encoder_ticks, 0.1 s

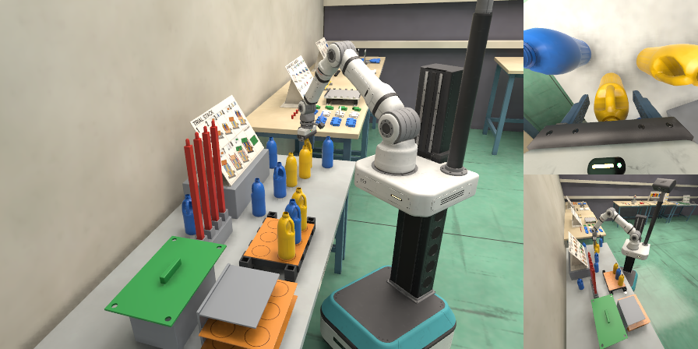R joints 95 54 90 0 36 -25, 12 -594 104, 0 0 -100, 94 34 0, 80. Torso joints 549. Base. Camera 1151 886 868, -45 -78 -43, -85 52 -5
3125,2663,3068,2047,2460,1768,80,549,0,0,2048

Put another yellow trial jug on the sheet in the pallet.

3125,2664,3068,2048,2460,1768,76,549,0,0,2048
